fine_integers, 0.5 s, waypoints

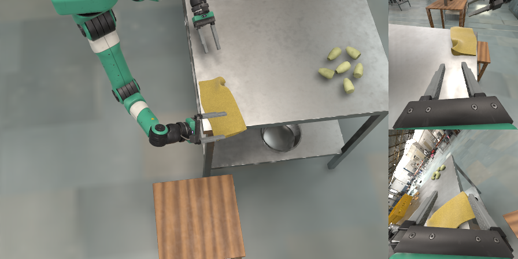R 376 -458 917, 93 18 -32, -12 -67 -73, 78. L 390 -108 886, 19 -85 -49, -96 -26 6, 41. Base. Camera 196 -1057 2316, 5 39 -92, 99 -12 1
37631,-45773,91667,-20351,7259,-13332,7822,38971,-10776,88579,18161,-13415,10028,4147,0,0,0

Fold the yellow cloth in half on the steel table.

37407,-49361,86224,-15055,10935,-10029,7822,37484,-15132,85989,16208,-13401,8865,4147,-5,-9,0
